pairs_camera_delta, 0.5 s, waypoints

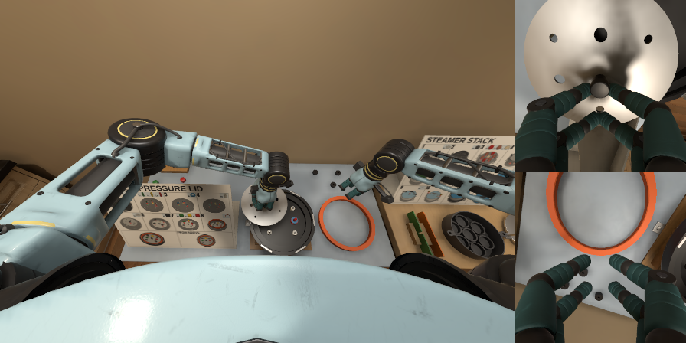R 338 70 619, 0 49 87, -92 34 -19, 20, tips 19 -18 131, 19 18 131, -19 18 131, -19 -18 131. L 8 108 627, -19 53 83, 24 84 -48, 14, tips 18 15 131, 19 -16 131, -19 -6 128, -19 5 127. Base. Head 0 60. Camera 729, 0 -49 -87

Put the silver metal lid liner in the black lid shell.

R: position x=+0 y=+0 z=+0 thumb thumb_x=+0 thumb_y=+1 thumb_z=+0 index index_x=+0 index_y=+0 index_z=+0 middle middle_x=+0 middle_y=+1 middle_z=+0 ring ring_x=+0 ring_y=+0 ring_z=+0 | L: position x=+68 y=+47 z=-20 rotation rx=+0.1 ry=+8.1 rz=+13.4 grip=-14 thumb thumb_x=+0 thumb_y=-21 thumb_z=-10 index index_x=+0 index_y=+32 index_z=-18 middle middle_x=+0 middle_y=+21 middle_z=-13 ring ring_x=+0 ring_y=-21 ring_z=-13 | base forward=+0 left=+0 turn_left=+0.0
